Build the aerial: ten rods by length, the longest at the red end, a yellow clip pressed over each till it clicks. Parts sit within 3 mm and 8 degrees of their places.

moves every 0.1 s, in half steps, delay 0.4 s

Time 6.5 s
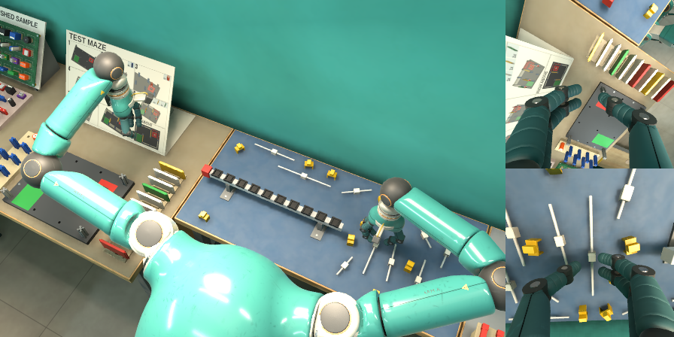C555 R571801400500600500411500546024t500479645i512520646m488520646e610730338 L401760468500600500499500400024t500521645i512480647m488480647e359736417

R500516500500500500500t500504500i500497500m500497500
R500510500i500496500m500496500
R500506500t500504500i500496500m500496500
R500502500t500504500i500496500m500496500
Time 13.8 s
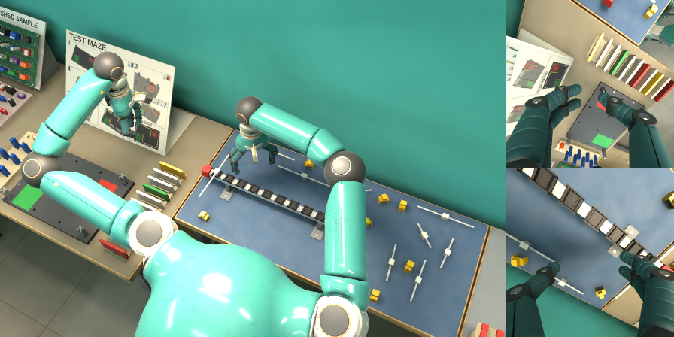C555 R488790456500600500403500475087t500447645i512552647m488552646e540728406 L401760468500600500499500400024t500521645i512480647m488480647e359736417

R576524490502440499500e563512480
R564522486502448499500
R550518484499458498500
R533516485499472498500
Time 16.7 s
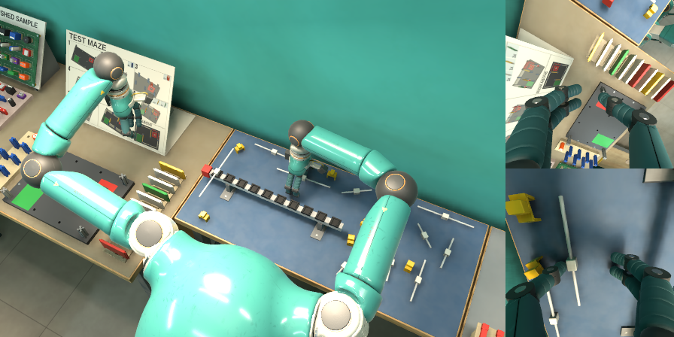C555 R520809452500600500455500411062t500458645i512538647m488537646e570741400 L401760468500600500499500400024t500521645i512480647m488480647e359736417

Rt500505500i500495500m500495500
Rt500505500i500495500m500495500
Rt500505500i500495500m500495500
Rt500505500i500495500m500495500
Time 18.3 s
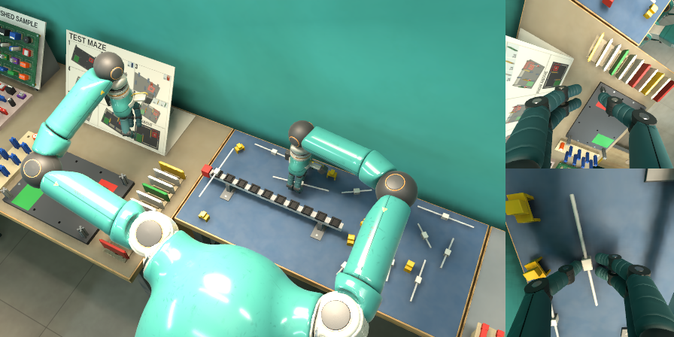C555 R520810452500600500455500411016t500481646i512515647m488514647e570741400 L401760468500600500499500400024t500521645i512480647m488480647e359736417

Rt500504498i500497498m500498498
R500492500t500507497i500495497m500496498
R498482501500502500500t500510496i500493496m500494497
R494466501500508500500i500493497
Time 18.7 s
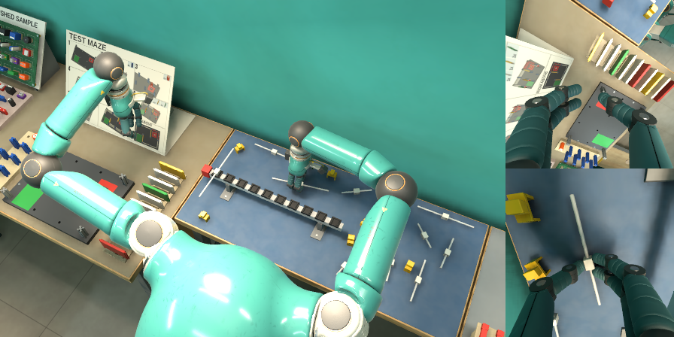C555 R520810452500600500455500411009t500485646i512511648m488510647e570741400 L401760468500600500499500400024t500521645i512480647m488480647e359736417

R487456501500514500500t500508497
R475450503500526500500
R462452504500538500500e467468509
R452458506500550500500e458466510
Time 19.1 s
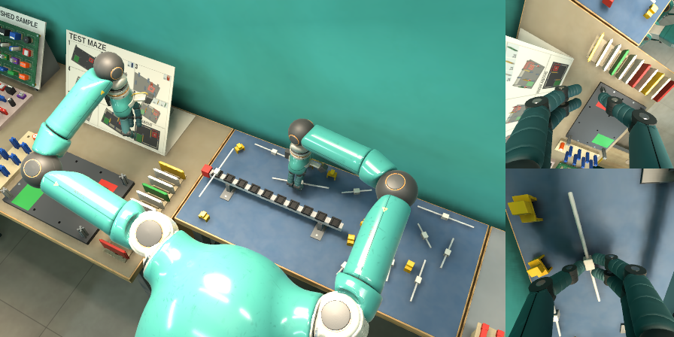C555 R519807452500600500454500411007t500486645i512511646m488509646e570740400 L401760468500600500499500400024t500521645i512480647m488480647e359736417

R447464509498558501500e453474512
R442470508498562501500e450478511
R442476507500564500500
R439478506500564500500
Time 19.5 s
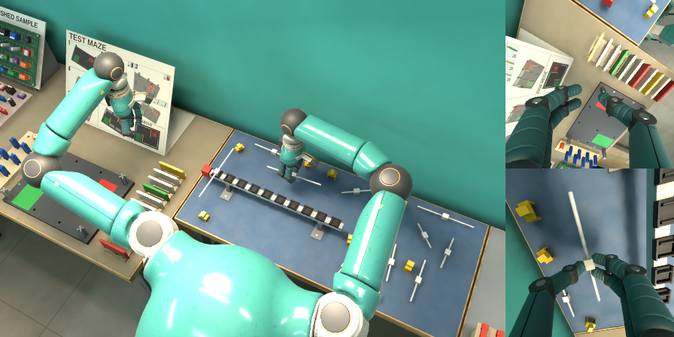C555 R513797453500600500435500424007t500486645i512511646m488509646e566734400 L401760468500600500499500400024t500521645i512480647m488480647e359736417

R436480505500564500500
R435486503500564500500e440482507
R436488500500564500500
R436490498500564500500
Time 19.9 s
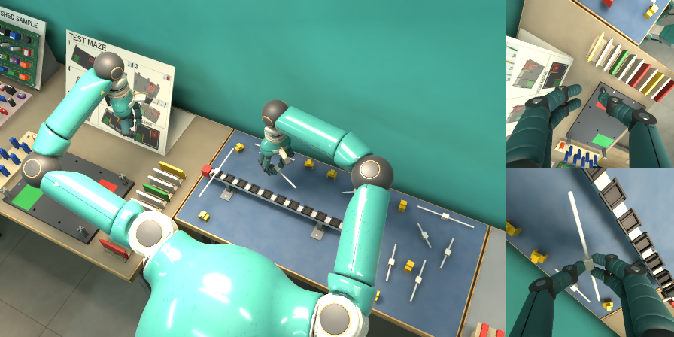C555 R501790455500600500408500461007t500486645i512511646m488509646e555729403 L401760468500600500499500400024t500521645i512480647m488480647e359736417

R437492496500564500500
R437496491500560500500
R437500487500556500500e446492498
R445502485501546502500e454488496
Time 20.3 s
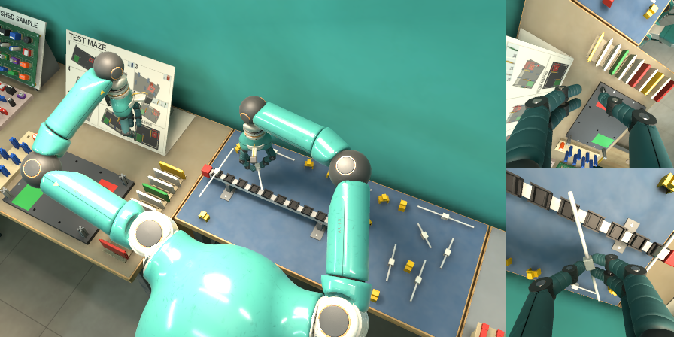C555 R487787455500600500400500508007t500486645i512511646m488509646e543726405 L401760468500600500499500400024t500521645i512480647m488480647e359735417

R458504486501534502500
R473506488500520500500
R483508492500510500500
hold
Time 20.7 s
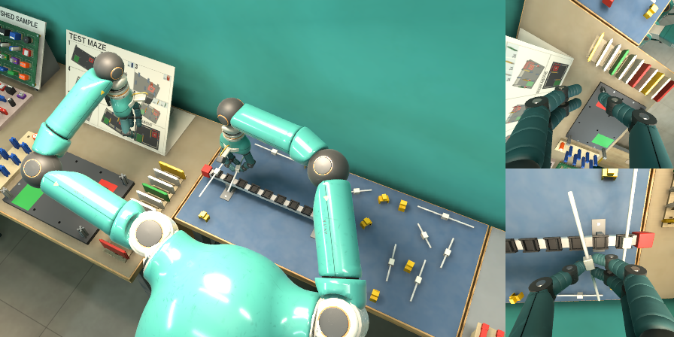C555 R473787453501600500413501549007t500486645i512511646m488509646e530725405 L401760468500600500499500400024t500521645i512480647m488480647e359736417

R499502498
hold
R500500500
hold
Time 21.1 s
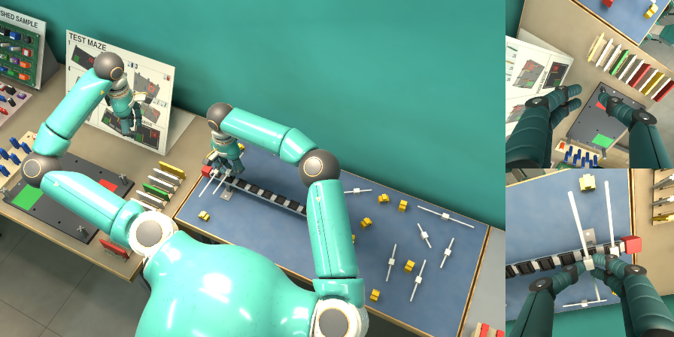C555 R468788451500600500421500561007t500486645i512511646m488509646e525724404 L401760468500600500499500400024t500521645i512480647m488480647e359736417

R500508500500502500500
R502516499
R502518499
R500516500
R500512500
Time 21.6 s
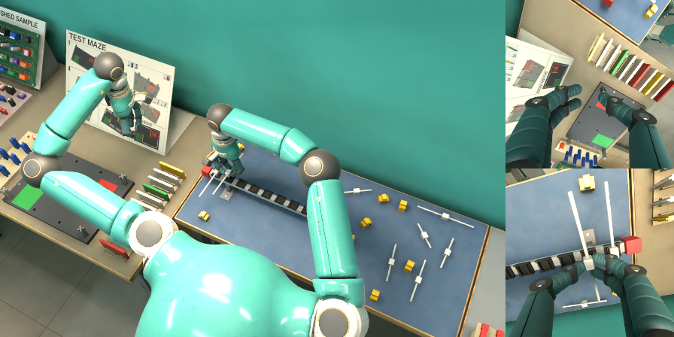C555 R468788450500600500421500561007t500486645i512511646m488509646e526724404 L401760468500600500499500400024t500521645i512480647m488480647e359736417

R500510500t500506498i500494498m500497499
Rt500502499i500498499m500499499
R502506499t500499500i500501500m500501500
R502504499t500497500i500502500m500502500
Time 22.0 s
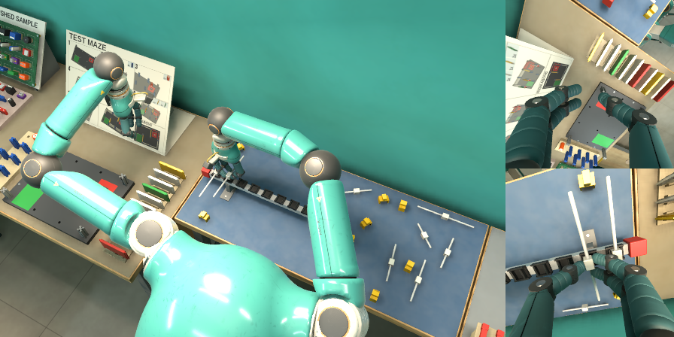C555 R468792450500600500421500561007t500486645i512511646m488509646e526726405 L401760468500600500499500400024t500521645i512480647m488480647e359736417

Rt500497500i500503500m500503500
Rt500496500i500505500m500504500
Rt500496500i500507500m500508500
Rt500498500i500508501m500510501
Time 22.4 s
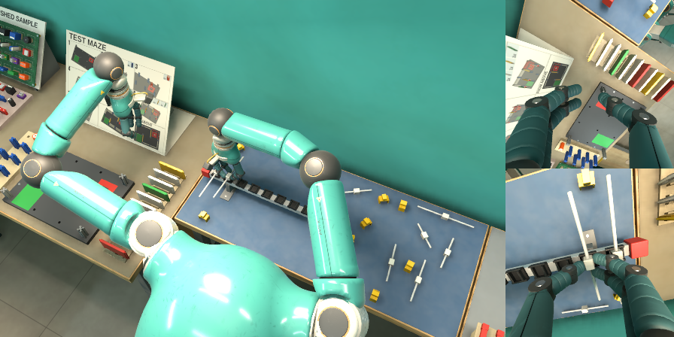C555 R468792450500600500421500561009t500485645i512512646m488510646e526726405 L401760468500600500499500400024t500521645i512480647m488480647e359736417

Rt500499500i500505501m500510502
Ri500501500m500504501
Rm500500501
Ri500499500m500498500
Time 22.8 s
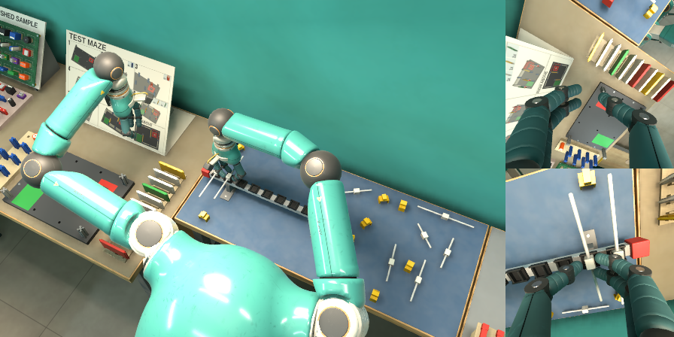C555 R468793450500600500421500561018t500481645i512517646m488514645e526726405 L401760468500600500499500400024t500521645i512480647m488480647e359736417

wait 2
R500480500
R504462500t500495500i500504500m500504500
R524462496t500487500i500513500m500512500
R552474488t500479500i500521500m500520500e551470490
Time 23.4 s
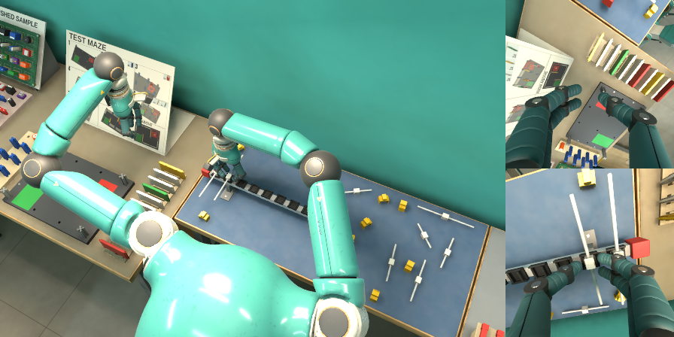C555 R468793450500600500421500561022t500480645i512519646m488520647e526726405 L401760468500600500499500400024t500521645i512480647m488480647e359736417

R585486479498504501500t500475500i500525500m500525500e585468484
R610496472498508501500t500482500e608472477
R625504470499512498500e617482472
R625504470499518498500e612484462
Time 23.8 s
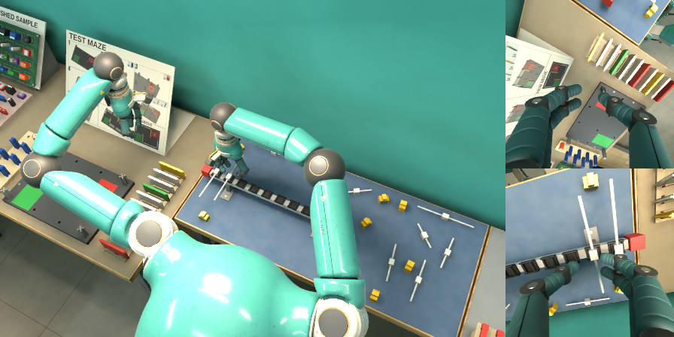C555 R472787450500600500421500561036t500472645i512526647m488526647e528724404 L401760468500600500499500400024t500521645i512480647m488480647e359736417

R622508469497526499500e605488455
R622510469498534501500e598490449
R625512470500538500500e593494443
R625510470499540498500e587498439
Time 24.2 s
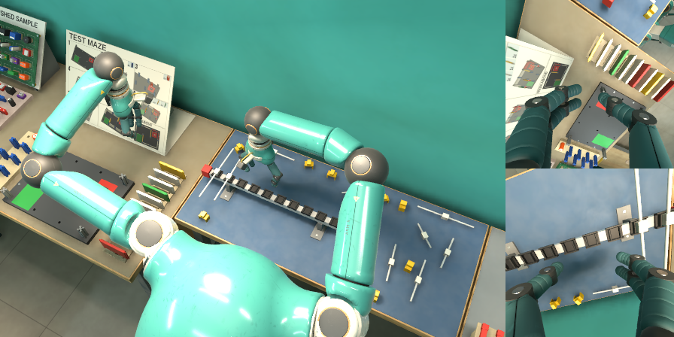C555 R495786444500600500426500567078t500452645i512547647m488547647e550717400 L402760468500600500499500400024t500521645i512480647m488480647e359736417

R622512469499542498500e579504438
R623512471499542498500e573504434
R623514471497542499500e567506430
R623514471499542498500e562510428
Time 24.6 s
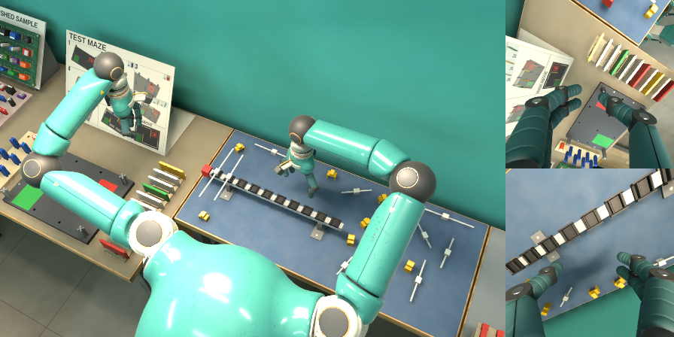C555 R522788437500600500445499583079t500451645i512548647m488548647e572715389 L401760468500600500499500400024t500521645i512480647m488480647e359736417

R622514469499542498500e556514429
R622514469500542500500e549512428
R624514468499540498500
R625514470499540498500
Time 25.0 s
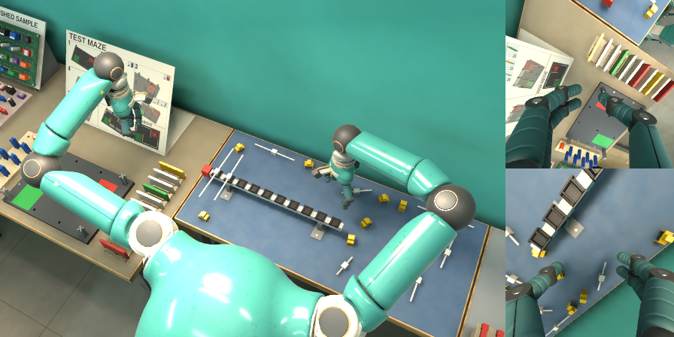C555 R548791431500600500474500596079t500451645i512548647m488548647e589716374 L401760468500600500499500400024t500521645i512480647m488480647e359736417

R622516469499542498500
R622514469499540498500e525518445
R624514468499536498500e520516452
R620514470500532500500e517518459
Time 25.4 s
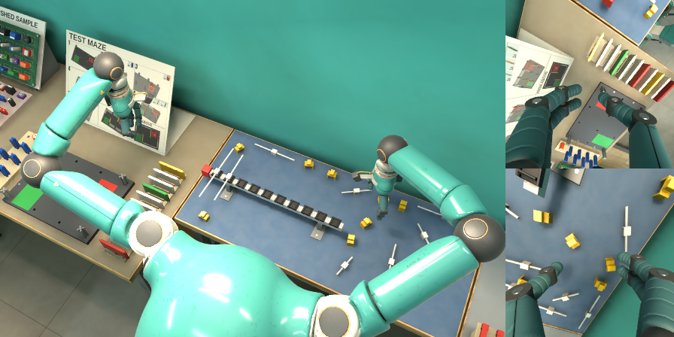C555 R575794424500600500504500600079t500451645i512548647m488548647e600719359 L401760468500600500499500400024t500521645i512480647m488480647e359736417

R604516473500526500500e513518470
R585514479501518497500e508512483
R560512486501510497500
R538510492499504498500
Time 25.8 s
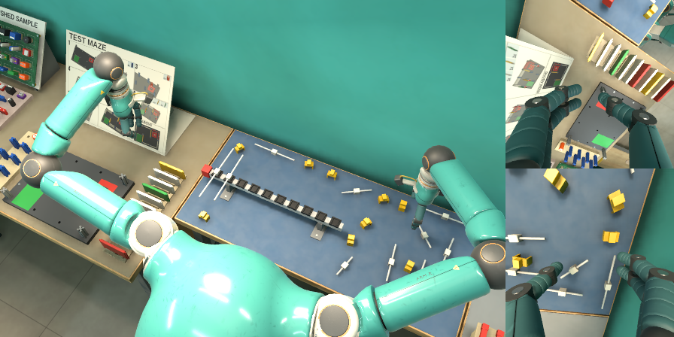C555 R601797418500600499533501595079t500451645i512548647m488548647e606724347 L401760468500600500499500400024t500521645i512480647m488480647e359735417

R518506496
hold
R500500500
hold
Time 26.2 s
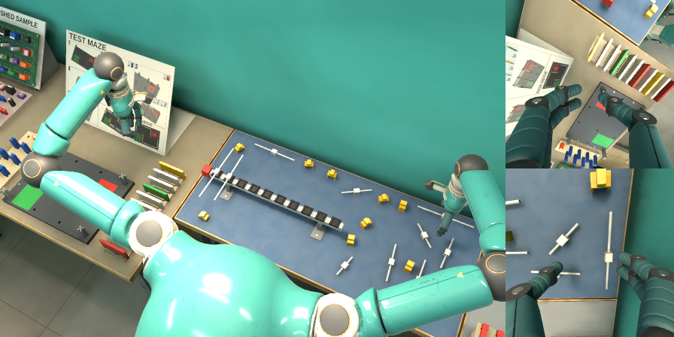C555 R618800414500600500544500590079t500451645i512548647m488548647e608727342 L401760468500600500499500400024t500521645i512480647m488480647e359735417

R500502500t500504500i500496500m500496500
R501514506500502500500i500498500m500498500
R499528513500504500500t500508500i500495500m500496500
R499534512t500500501i500499500m500499500
R500530504t500504500i500495500m500496500
R501522502502500499500t500498500i500500501m500499500
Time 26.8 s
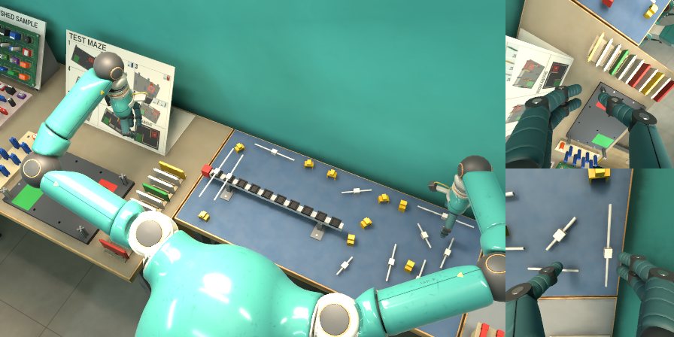C555 R619801413500600499544500590078t500452645i512547647m488547647e608728342 L401760468500600500499500400024t500521645i512480647m488480647e359735417

R500514500t500503500i500496500m500496500
R500508500t500504500i500495500m500495500
R500504500i500495500
Rt500505500i500495500m500495500
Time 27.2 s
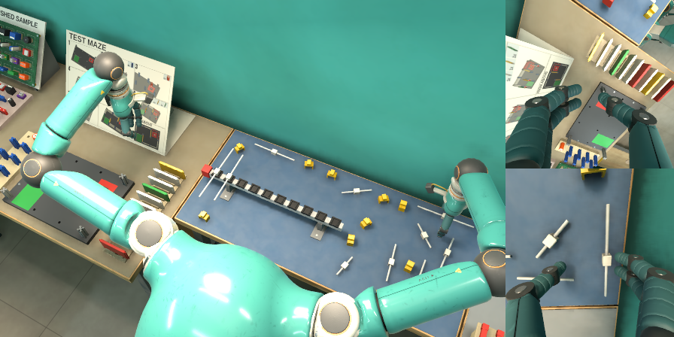C555 R619807415500600499545501589071t500456646i512544647m488544647e609730345 L401760468500600500499500400024t500521645i512480647m488480647e359735417

Rt500505500i500495500m500495500
Rt500505500i500495500m500495500
Rt500505500i500495500m500495500
Rt500505500i500495500m500495500
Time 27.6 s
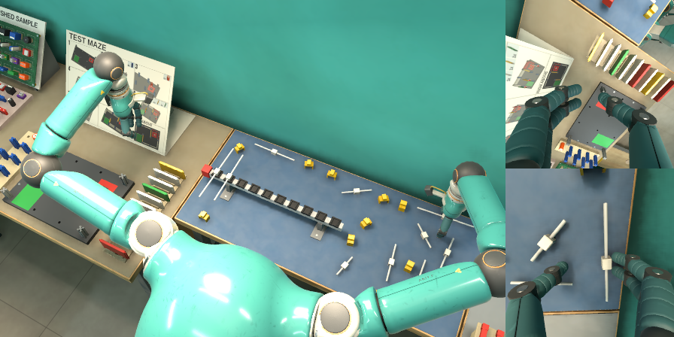C555 R619809416501600500545500589062t500460646i512539647m488540647e609731345 L401760468500600500499500400024t500521645i512480647m488480647e359735417

Rt500506500i500495500m500495500
Rt500506500i500494500m500494500
Rt500506500i500494500m500494500
Rt500506500i500494500m500494500
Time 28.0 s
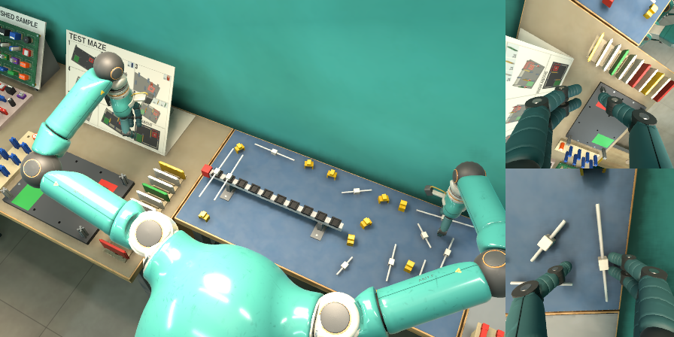C555 R619809416501600500545500589051t500465646i512534647m488535647e609731345 L401760468500600500499500400024t500521645i512480647m488480647e359735417

Rt500506500i500494500m500494500
Rt500506500i500494500m500494500
Rt500506500i500494500m500494500
R500502500t500506500i500494500m500494500
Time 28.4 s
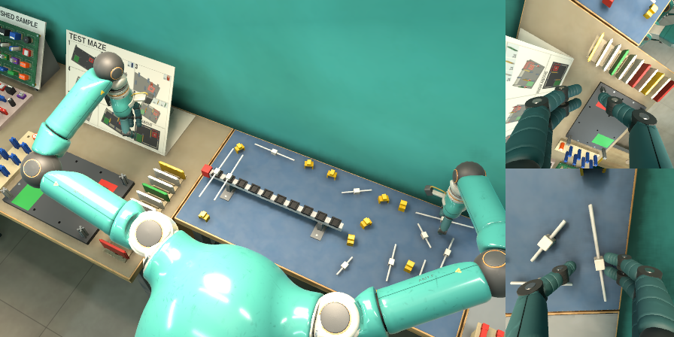C555 R619809416501600500545500589038t500472646i512528647m488528647e609731345 L401760468500600500499500400024t500521645i512480647m488480647e359735417

R500504500t500506500i500494500m500494500
R500504500t500506500i500494500m500494500
Rt500506500i500494500m500494500
Rt500506500i500494500m500494500
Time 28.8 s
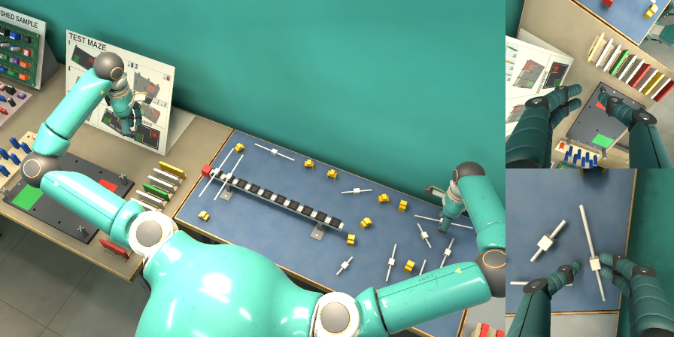C555 R619809416501600500545500589024t500479646i512521647m488522647e609731345 L401760468500600500499500400024t500521645i512480647m488480647e359735417

Rt500501500i500494500m500494500
Rt500504498i500497498m500497498
Rt500507496i500495497m500495497
Rt500511495i500494497m500494497
